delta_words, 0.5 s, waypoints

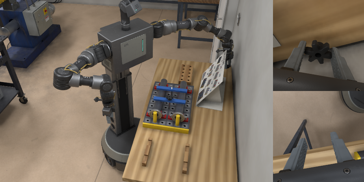R -206 1222 1204, 0 100 0, 23 0 97, 46. L 736 1337 1912, 14 98 -15, 73 0 68, 47. Base. Camera 2238, -2 64 77, 100 3 0

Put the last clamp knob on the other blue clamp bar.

R right 0 L left 145 up 69 away 4 cw 15 close 10 B500500500
